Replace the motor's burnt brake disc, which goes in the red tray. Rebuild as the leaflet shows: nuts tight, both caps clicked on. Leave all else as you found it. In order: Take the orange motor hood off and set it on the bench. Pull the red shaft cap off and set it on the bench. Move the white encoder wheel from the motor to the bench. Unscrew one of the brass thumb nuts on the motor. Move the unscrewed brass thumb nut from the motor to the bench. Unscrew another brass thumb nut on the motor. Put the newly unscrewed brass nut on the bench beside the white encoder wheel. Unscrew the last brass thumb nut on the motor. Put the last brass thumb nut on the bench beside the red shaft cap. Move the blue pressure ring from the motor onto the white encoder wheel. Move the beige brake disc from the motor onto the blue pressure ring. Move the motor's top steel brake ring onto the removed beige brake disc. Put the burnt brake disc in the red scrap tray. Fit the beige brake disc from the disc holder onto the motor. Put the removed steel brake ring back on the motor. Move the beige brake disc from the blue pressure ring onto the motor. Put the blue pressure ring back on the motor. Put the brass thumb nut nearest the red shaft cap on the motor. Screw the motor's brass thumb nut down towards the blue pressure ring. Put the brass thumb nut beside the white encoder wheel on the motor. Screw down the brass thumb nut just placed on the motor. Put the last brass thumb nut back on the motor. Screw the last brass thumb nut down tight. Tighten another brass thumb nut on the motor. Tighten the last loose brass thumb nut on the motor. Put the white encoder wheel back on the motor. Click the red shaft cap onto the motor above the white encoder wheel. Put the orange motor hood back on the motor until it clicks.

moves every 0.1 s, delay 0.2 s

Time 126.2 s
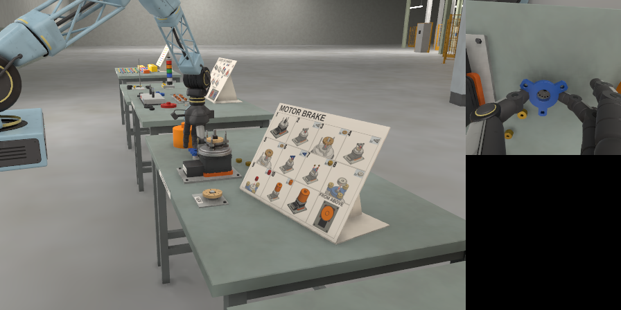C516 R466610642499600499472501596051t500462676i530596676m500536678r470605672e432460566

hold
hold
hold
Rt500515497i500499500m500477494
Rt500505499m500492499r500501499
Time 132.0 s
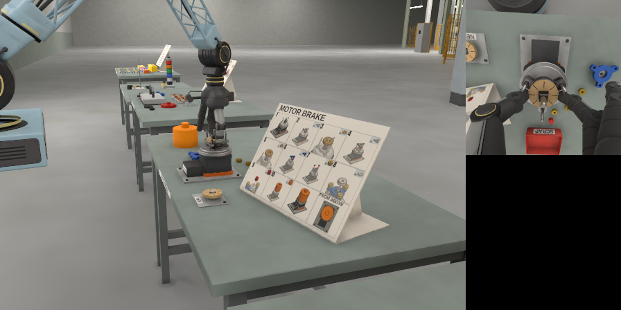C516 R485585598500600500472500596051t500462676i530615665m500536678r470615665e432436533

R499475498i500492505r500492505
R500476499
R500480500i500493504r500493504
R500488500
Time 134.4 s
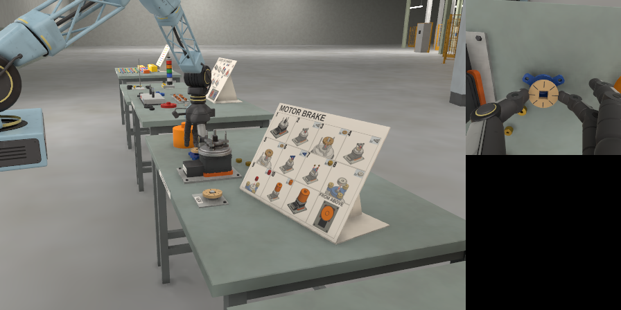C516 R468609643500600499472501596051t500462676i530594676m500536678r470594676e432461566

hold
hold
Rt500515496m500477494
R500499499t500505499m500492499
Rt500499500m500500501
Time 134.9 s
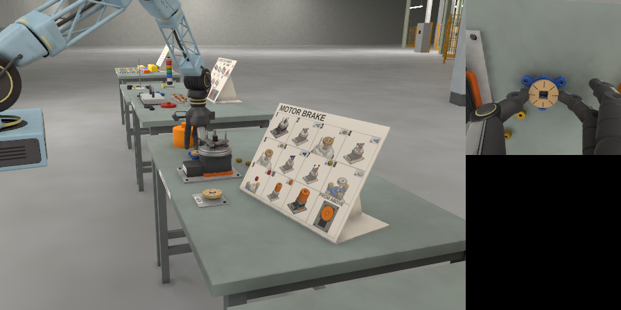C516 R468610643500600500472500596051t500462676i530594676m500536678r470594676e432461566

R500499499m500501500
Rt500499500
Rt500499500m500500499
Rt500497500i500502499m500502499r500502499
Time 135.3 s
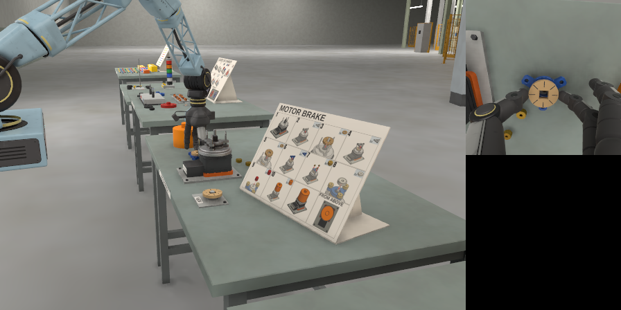C516 R468610642500600500472500596055t500460676i530594676m500539679r470594676e432461566

Rt500493500i500511495m500506500r500511495
Rt500493500i500520489m500506500r500516491
Rt500495500m500504500r500521488
R501496500t500498500i500515490r500519488
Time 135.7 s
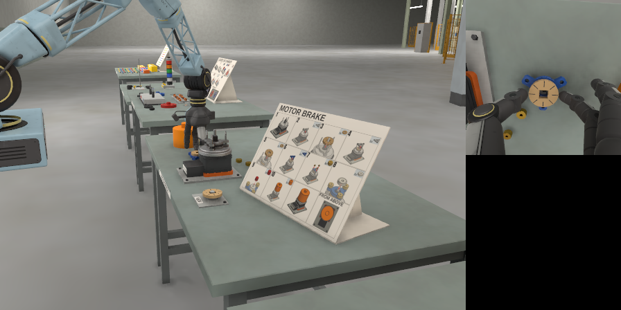C516 R468610642500600500472500596062t500456676i530600673m500542678r470600673e432460566

R501486500i500512491r500514490
R501472498i500510492
R502456494r500503497
R504444489r500502498
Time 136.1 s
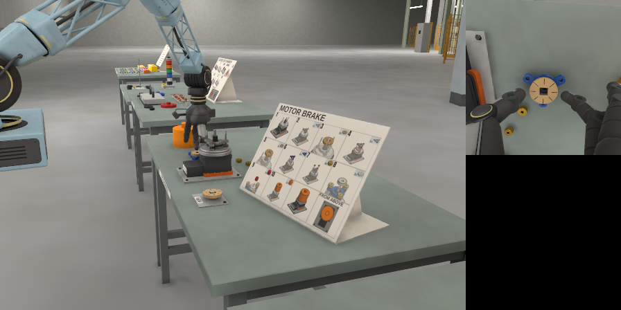C516 R468606642500600500472500596068t500453676i530620661m500545678r470622660e432459565

R507440481r500502498
R512443471i500501499r500504497
R517452460
R521462451r500502498
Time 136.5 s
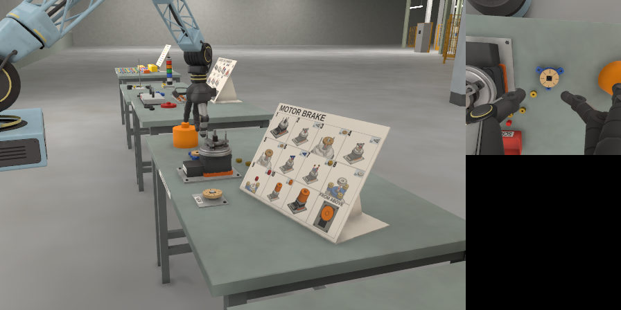C516 R470584637501600500471500596068t500453676i530624657m500545678r470622659e428446556

R522473443
R523483442
R521495445
R518503453
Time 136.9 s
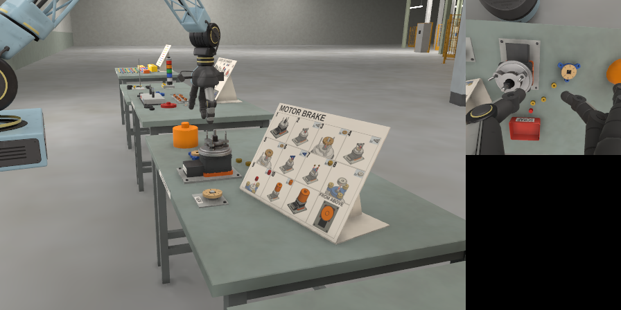C516 R478569616501600500471500596068t500453676i530624657m500545678r470625657e425434540

R513508467
R509508480
R504505491
R501502497
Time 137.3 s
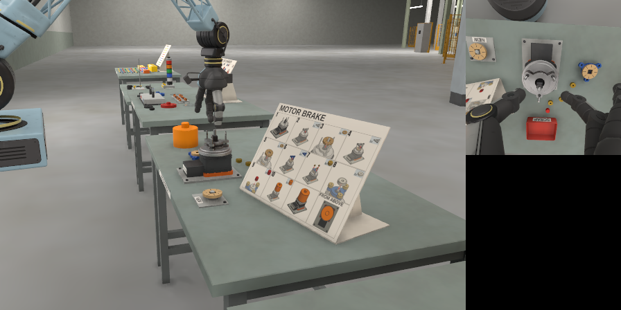C516 R484570599500600500471500596068t500453676i530624657m500545678r470625657e426430529

hold
hold
R501510500
R501521500
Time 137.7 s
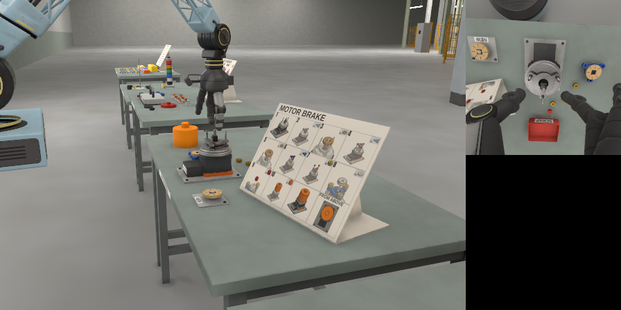C516 R485571598500600500471500596068t500453676i530624657m500545678r470625657e427430528

R501528500
R500527500
R499524500
R499520500
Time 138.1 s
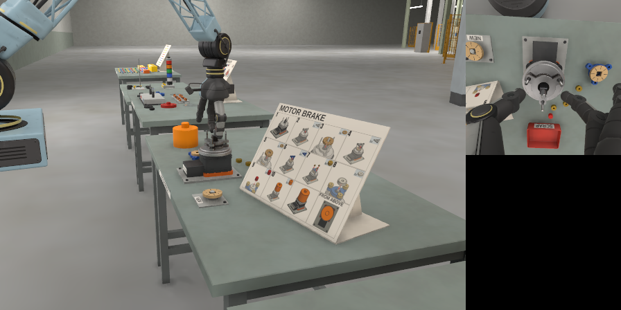C516 R485580598500600500472500596068t500453676i530625657m500545678r470625657e430433530

R499512501
R500504500
hold
hold
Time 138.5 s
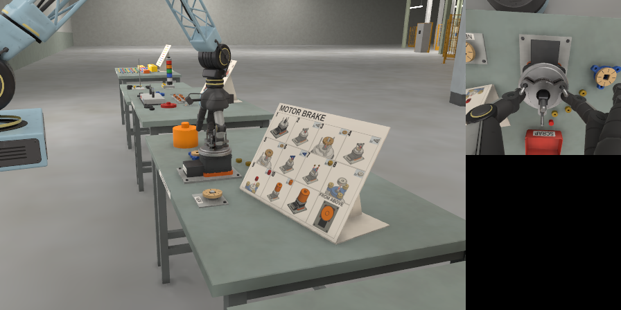C516 R485587598500600500472500596068t500453676i530625657m500545678r470625657e433437533

R500501500t500502500m500498500
Rt500505500m500495500
R500501500
Rt500505500m500495500
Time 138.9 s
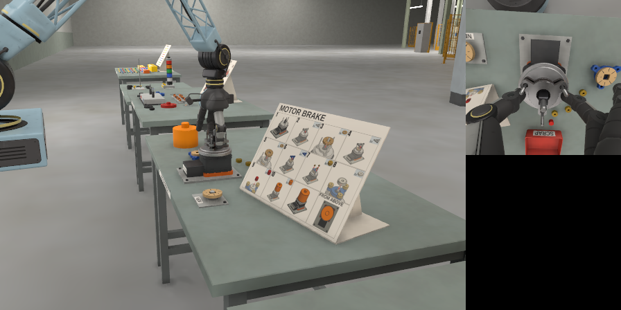C516 R485587598500600500472500596067t500454676i530625657m500544678r470625657e433437533

Rt500505500m500495500
Rt500505500m500495500
Rt500505500m500495500
Ri500499501m500494499r500499501
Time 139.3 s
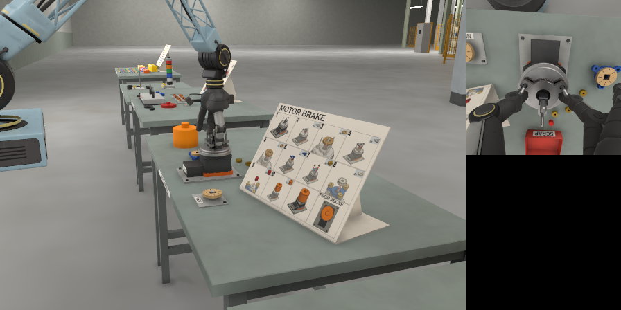C516 R485587598500600500472500596055t500460676i530625657m500538678r470625657e433437533

Rt500511498i500496504m500483496r500494505
Rt500518495i500493506m500472492r500493506
Rt500519495i500492506m500470491r500493506
R500498500t500521494i500492506m500469490r500492506
R500490500i500492506r500492506
R501480500i500492505r500492506
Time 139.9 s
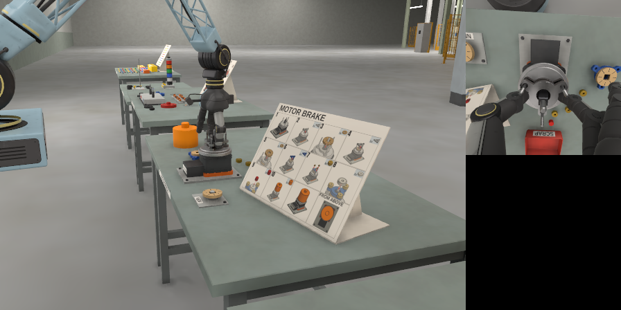C516 R485587598500600500472500596051t500462676i530618662m500536678r470619662e433437533

R500472500i500492505r500492505
R500471500t500520495i500492505r500492505
R499473501i500492505
R500476501i500492505r500494503
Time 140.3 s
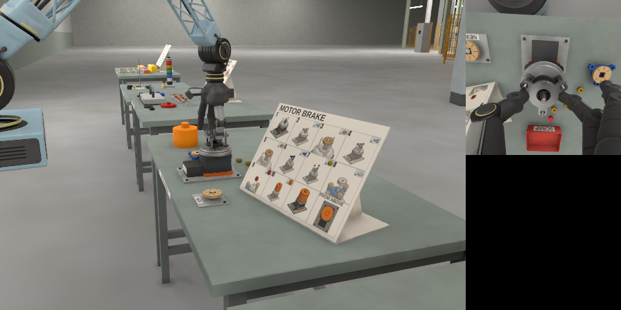C516 R485581598500600500472500596051t500462676i530609669m500536678r470609669e430434531

R500485500i500491504r500495503
hold
Ri500495502r500496502
Rr500498501
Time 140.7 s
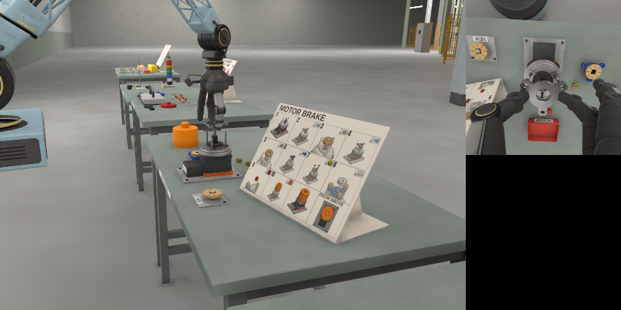C516 R485571598500600500471500596051t500462676i530599674m500536678r470601673e427430529

R499499502
R495494512r500499500
R489491525
R481493542
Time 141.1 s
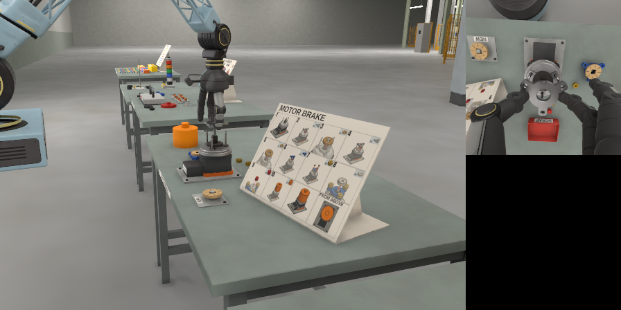C516 R485571599500600500472500596051t500462676i530594676m500536678r470599675e427430529

R476501555r500497501
R475512561
R476522560
R479534552
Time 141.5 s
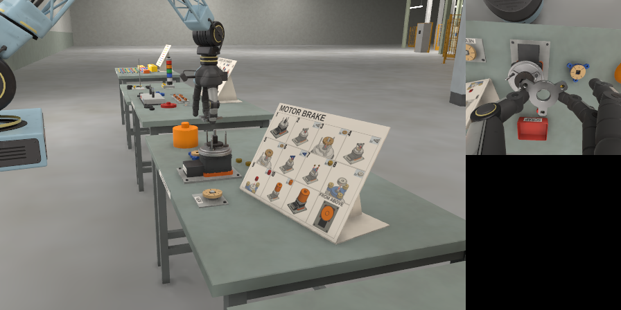C516 R478569614500600500472500596051t500462676i530594676m500536678r470597676e425432537

R481544543
R486554531
R490558521
R495552511
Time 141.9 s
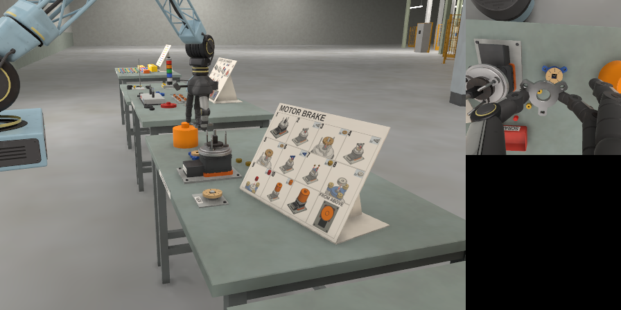C516 R470582636500600499472501596051t500462676i530594676m500536678r470595676e427444554

R499540504
R501527500
R501518499
R501508499
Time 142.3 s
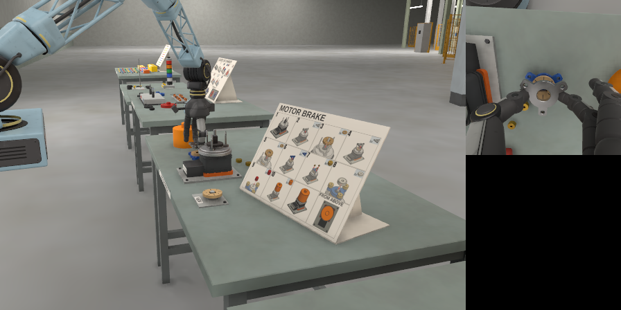C516 R467603642500600499472501596051t500462676i530594676m500536678r470595676e431457565

hold
hold
R500500500
hold
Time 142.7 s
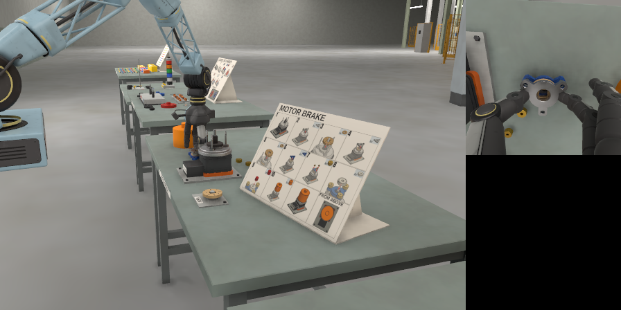C516 R467608642500600500472500596051t500462676i530594676m500536678r470595676e432460566

Rt500515497m500476494
Rt500505499m500492499
R501499499t500499500m500501500
hold
Rt500499500
Rt500499500m500500499
Rt500497500m500502500
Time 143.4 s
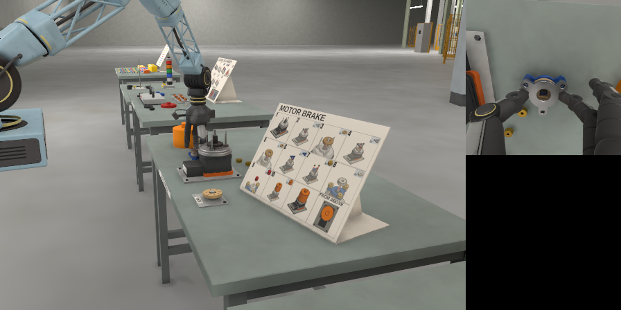C516 R468608642500600500472500596055t500460676i530594676m500539678r470595676e432460566

Rt500493500i500510495m500506500r500510495
Ri500517491m500506500r500517491
Ri500517491m500504500r500517490
Rt500498500i500516489r500516489
R499496500i500514489r500514489
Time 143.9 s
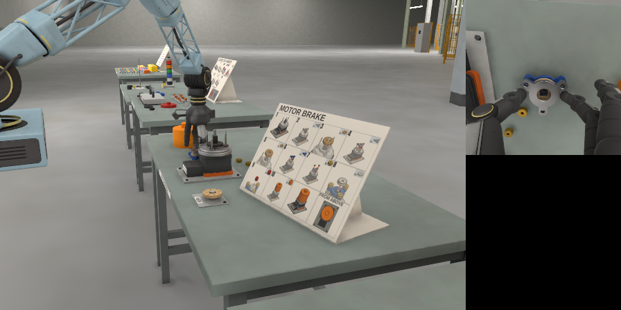C516 R468608642500600500472500596066t500455676i530606670m500544678r470606670e432460566

R499486500i500511491r500511492
R500472498i500507494r500507495
R502456495i500504497
R505445490r500501499
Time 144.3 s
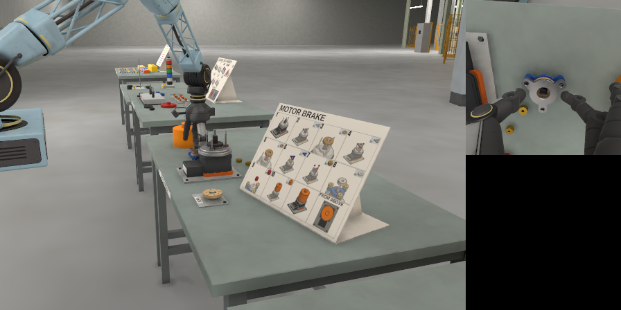C516 R467605642500600500472500596067t500454676i530622659m500544678r470623658e431458565

R508441482
R512444472
R517451461
R522462451r500502498
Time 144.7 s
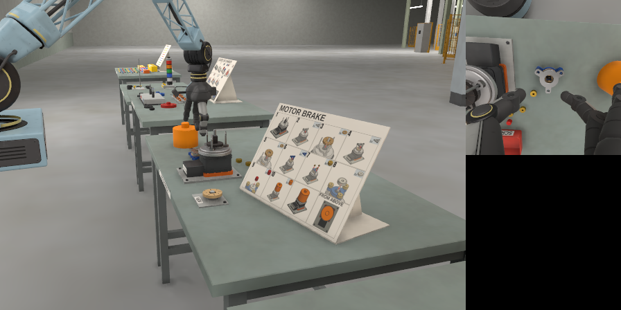C516 R470583637501600500471500596067t500454676i530625657m500544678r470623658e427446556

R525477444
R525489442
R523499445r500503497
R519504453
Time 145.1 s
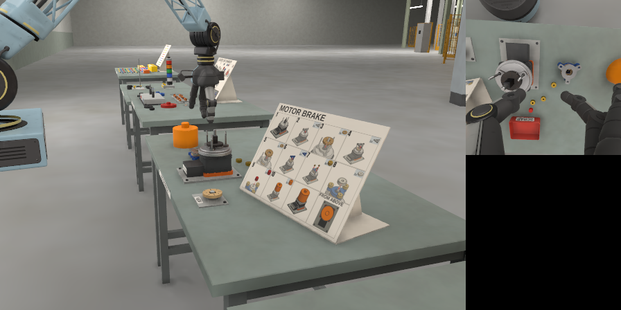C516 R478569617500600500471500596067t500454676i530625657m500544678r470623659e425434540

R513508467
R507508480
hold
R500501497
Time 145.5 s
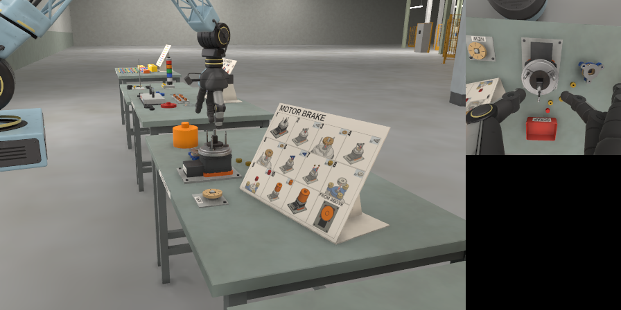C516 R485571600500600500471500596067t500454676i530625657m500544678r470622659e426430529

hold
hold
R499511499
R498522499
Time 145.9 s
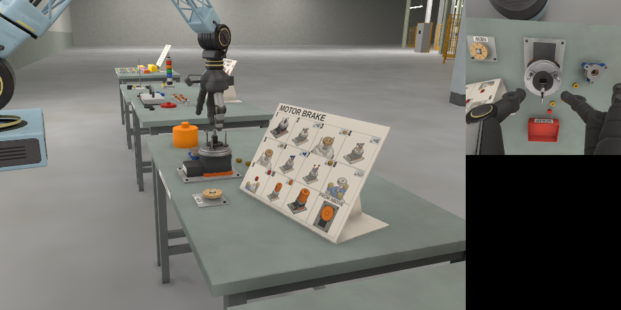C516 R485572598500600500471500596067t500454676i530625657m500544678r470622659e427430529

R498530499
R500530500
R500528500
R500523500
